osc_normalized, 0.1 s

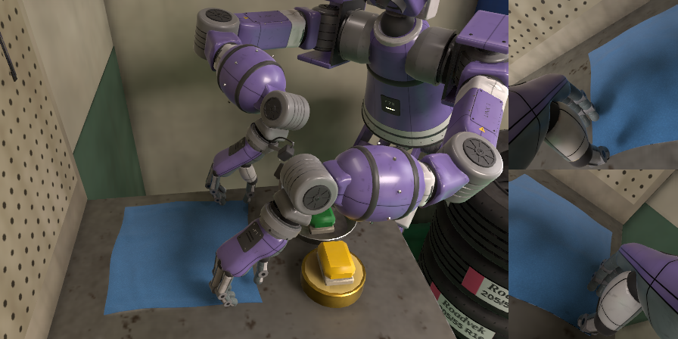R 553 -105 890, -2 3 -100, 62 -78 -3, 35, tips 15 22 125, 21 72 125, 4 72 125, -12 73 122. L 706 46 889, -2 2 -100, -87 50 2, 38, tips 15 -20 125, 21 -73 126, 4 -73 125, -12 -73 122. Camera 1044 343 1484, -61 -49 -62, -62 78 0

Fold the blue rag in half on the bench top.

[-0.001, 0.001, -0.013, 0.000, 0.000, 0.000, 0.27, 0.000, 0.000, 0.000, 0.000, 0.000, 0.000, 0.000, 0.000, 0.000, 0.000, 0.000, 0.000, -0.006, 0.002, -0.014, 0.000, 0.000, 0.000, 0.28, 0.000, 0.007, 0.000, 0.000, -0.008, 0.000, 0.000, 0.000, 0.000, 0.000, 0.000, 0.000]
